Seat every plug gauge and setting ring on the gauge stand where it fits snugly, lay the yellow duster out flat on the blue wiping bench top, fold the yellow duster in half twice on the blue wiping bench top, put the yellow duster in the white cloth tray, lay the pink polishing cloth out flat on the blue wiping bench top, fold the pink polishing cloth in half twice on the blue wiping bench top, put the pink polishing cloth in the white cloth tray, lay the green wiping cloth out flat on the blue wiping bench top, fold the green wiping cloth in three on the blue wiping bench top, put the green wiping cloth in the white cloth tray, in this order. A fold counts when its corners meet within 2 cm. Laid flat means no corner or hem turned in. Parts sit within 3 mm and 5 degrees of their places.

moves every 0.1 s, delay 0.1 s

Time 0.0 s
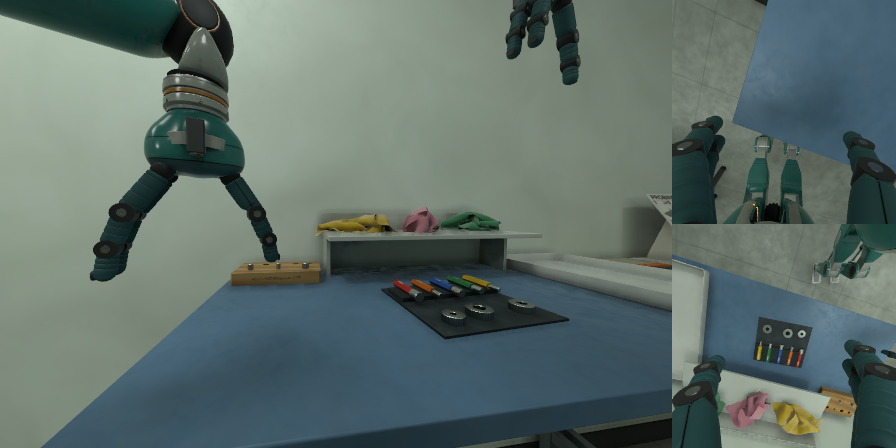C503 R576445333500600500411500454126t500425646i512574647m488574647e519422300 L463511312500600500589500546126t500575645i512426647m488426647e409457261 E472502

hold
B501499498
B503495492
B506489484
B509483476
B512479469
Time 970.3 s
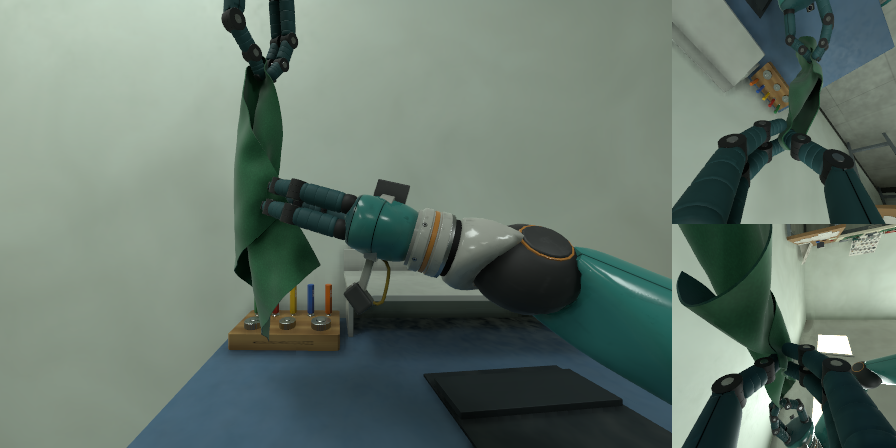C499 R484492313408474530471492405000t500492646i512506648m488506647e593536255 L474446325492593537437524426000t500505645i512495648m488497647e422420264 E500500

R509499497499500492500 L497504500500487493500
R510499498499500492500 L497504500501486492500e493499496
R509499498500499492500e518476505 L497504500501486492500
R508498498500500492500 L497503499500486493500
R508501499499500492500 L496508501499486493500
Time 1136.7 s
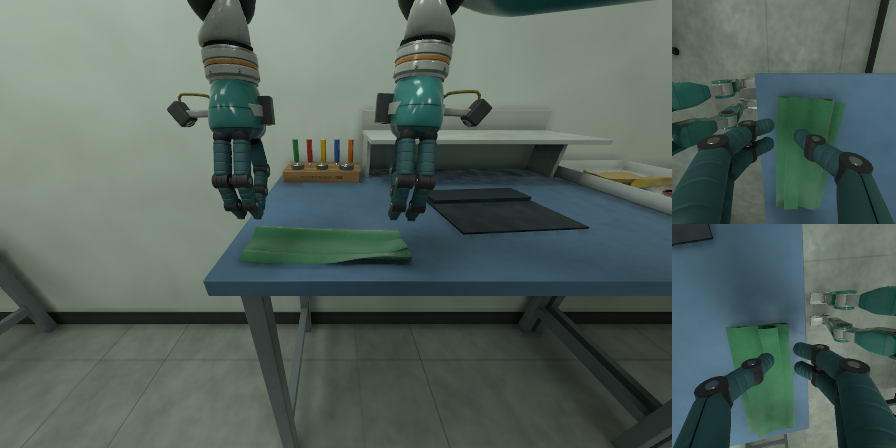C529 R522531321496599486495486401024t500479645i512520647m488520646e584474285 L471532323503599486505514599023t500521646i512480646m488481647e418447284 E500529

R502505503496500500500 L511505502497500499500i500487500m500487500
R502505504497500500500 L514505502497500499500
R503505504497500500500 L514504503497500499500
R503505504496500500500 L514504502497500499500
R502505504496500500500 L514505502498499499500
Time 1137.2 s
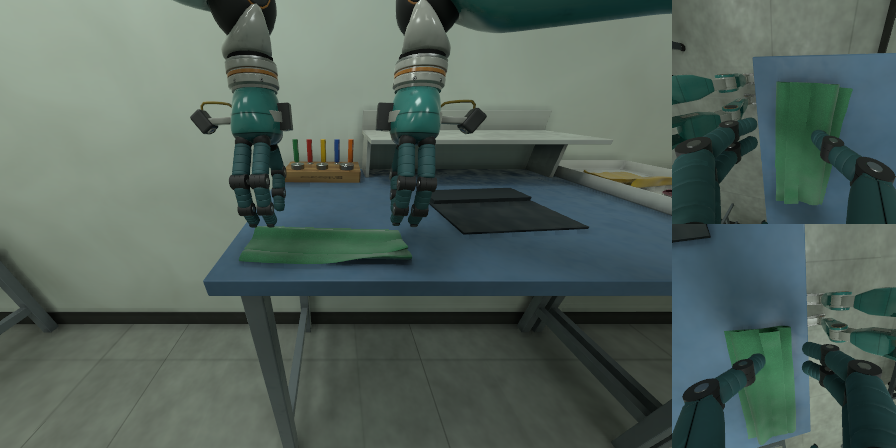C529 R523534323495598481495480402040t500471645i512528647m488528646e582476285 L477534324504598481506519598059t500539646i512463646m488463647e424451286 E500529

R502505504497500500500 L514505502498499498500
R502505504497500500500 L514504502497500498500e514506504
R503506504497500500500 L514504503497500499500
R502506504497500500500 L515504503497500499500
R501505504496500500500 L515504503497500499500
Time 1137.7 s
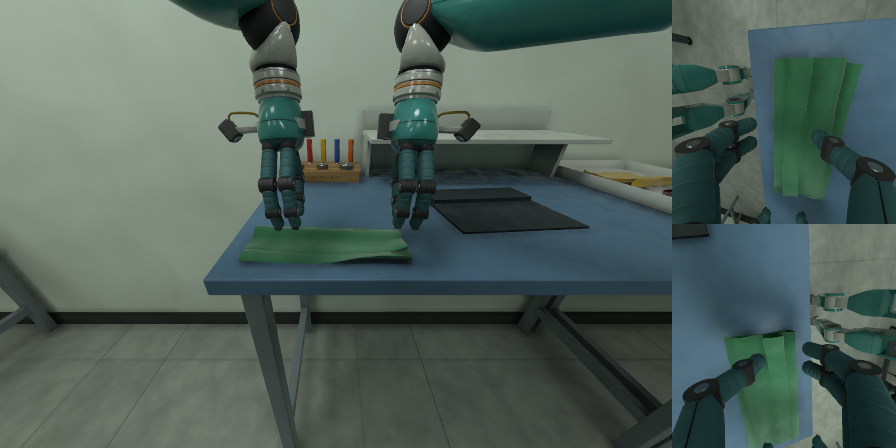C529 R524537325495596474495474404040t500471645i512528647m488528646e579478286 L484536325507597476505524597059t500539646i512463646m488463647e431456288 E500529

R501506503496500500500 L514506502497499499500
R501506503497500500500 L514507502498499498500
R501506502497500500500 L513507502499500498500
R501506501497500500500 L512508501499500499500
R501507501497500500500 L512509500498499499500
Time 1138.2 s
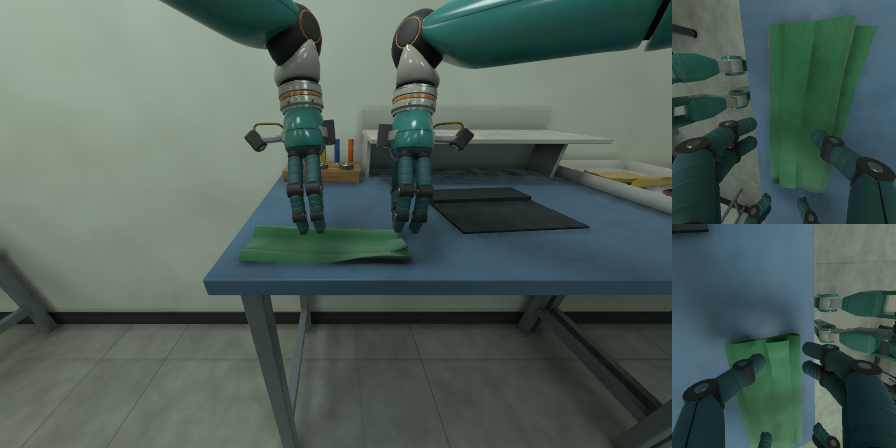C529 R525540326495594467495467406040t500471645i512528647m488528646e573480287 L493539326510595471506529596059t500539646i512462646m488463647e440463289 E500529

R501508502497500501500 L511509501498499498500
R501508502 L509511501
R500508501498500500500 L506511500
R500507500 L504510500500500500500
R500505499 L501508501
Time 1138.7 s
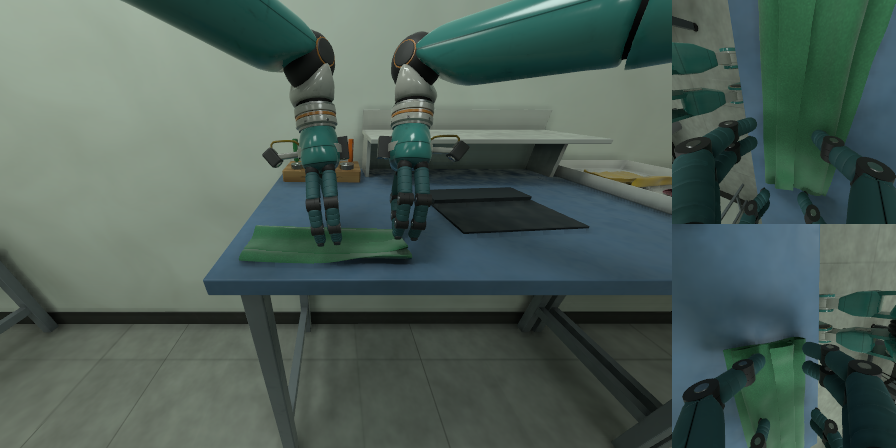C529 R525543327494593463495463407040t500471645i512528647m488528646e570482287 L497544326512594469505531595059t500539646i512462646m488463647e445468289 E500529

hold
R500501500
hold
hold
R501501500
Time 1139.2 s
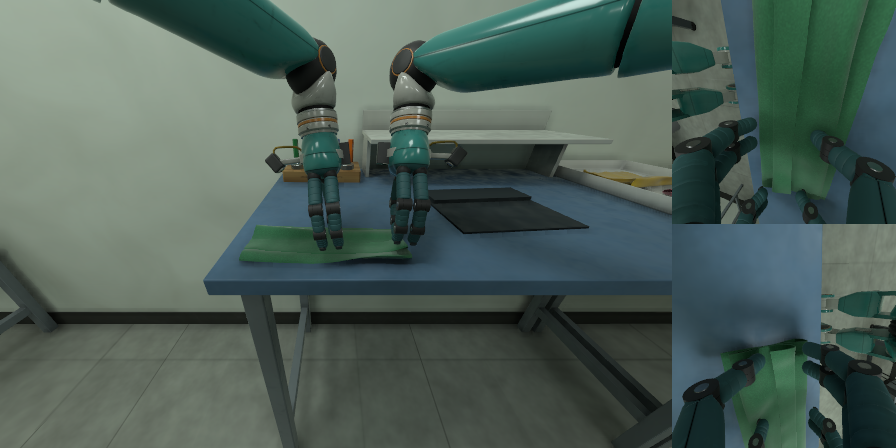C529 R525545327495593463495462408040t500471645i512528647m488528646e570483287 L498546327512594469505530595058t500538645i512462646m488463647e446469289 E500529

R503502499e504497500 Lt500502500
R503502497
R502500496 Lt500503500
R501500495
R501500495 Lt500503501
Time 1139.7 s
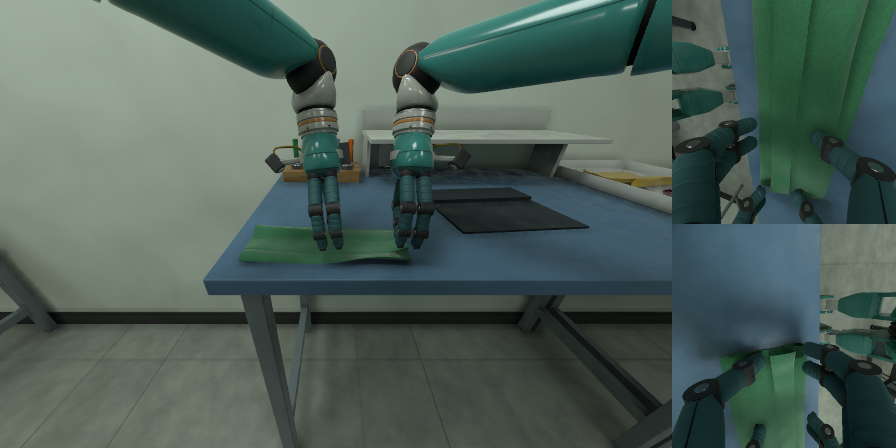C529 R526546325495593463495462407040t500471645i512528647m488528646e572482287 L498546327512594469505530595058t500538645i512462646m488463647e446469289 E500529

R501500494 Lt500503501
R500500494
R499499494 Lt500504501
R499499495
R500499496
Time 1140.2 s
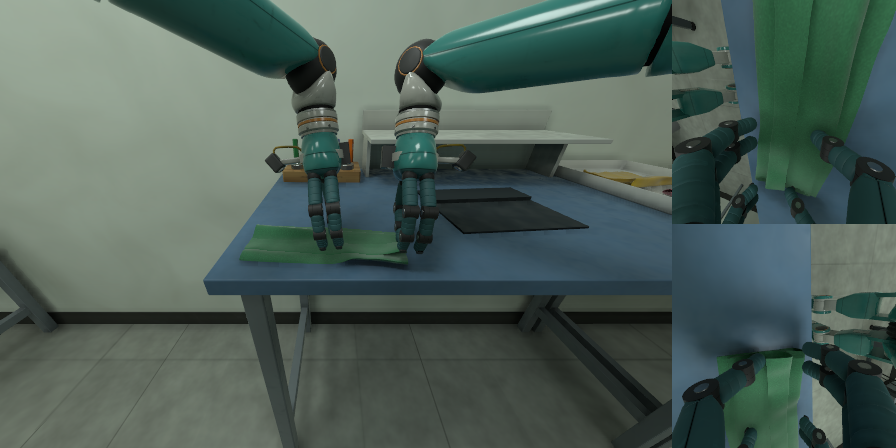C529 R526545322495593463495462407040t500471645i512528647m488528646e576483286 L498546327512594469505530595059t500538646i512462646m488463647e446469289 E500529

R500499497
hold
R499500500
Lt500504500
hold
R500500500
Lt500505500
R500499500
R500497499
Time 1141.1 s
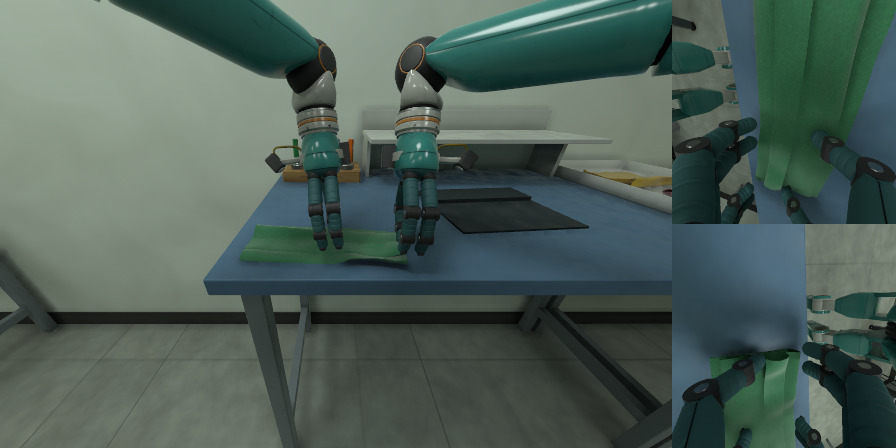C529 R526545321495593463495462407040t500471645i512528647m488528646e577483286 L498546327512594469505530595059t500539645i512462646m488463647e445469289 E500529

R500496499 Lt500504501
R500496499
R500497500
R500497500
R500497499
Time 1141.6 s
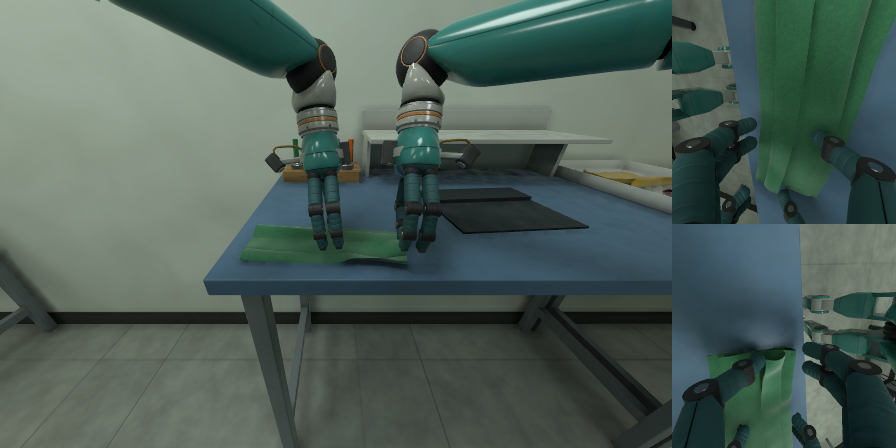C529 R526543320495593463495462407040t500471645i512528647m488528646e578482286 L498546327512594469505530595060t500540646i512462646m488463647e445469289 E500529

R500497499
hold
hold
hold
R499499499 Lt500503500
R499498498
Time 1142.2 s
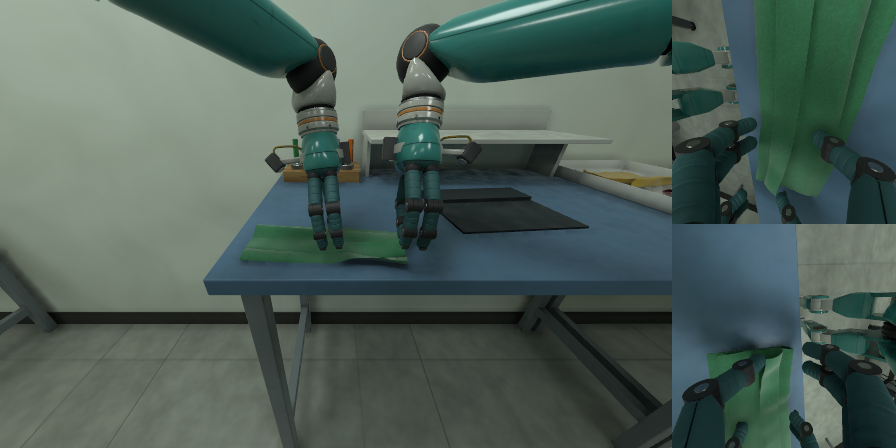C529 R526542320494593463495462407040t500471645i512528647m488528646e578481286 L498546327512594470505530595060t500539646i512462646m488463647e445469289 E500529

R499498497
R499498497
R499498497
R500498497
R500498496
